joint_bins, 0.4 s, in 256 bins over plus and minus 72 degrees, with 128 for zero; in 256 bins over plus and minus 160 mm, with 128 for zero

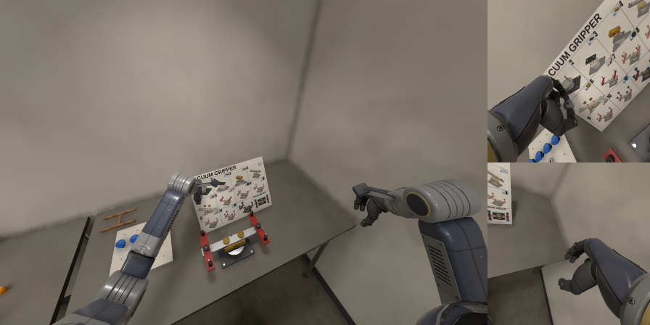R joints 82 51 -54 123 43 -105 27, 393 -391 366, 0 0 -100, 92 -39 0, 44, tips 15 18 124, 24 76 125, 6 76 125, -10 40 66, -22 39 59. L joints 19 40 -40 79 9 -77 27, 615 161 221, 0 0 -100, -100 -9 0, 9, tips 18 -30 107, 18 -63 108, 6 -45 63, -10 -44 56, -22 -42 51. Torso joints 777. Base. Camera 120 -7 801, 79 -5 -61, -7 -100 0

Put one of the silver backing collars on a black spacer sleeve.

128 128 128 128 128 128 128 117 128 128 128 128 128 128 128 128 128 128 128 128 128 128 128 108 132 122 123 120 124 151 0 128 128 128 128 128 128 128 128 128 128 128 128 128 128 128 128 128 128 128
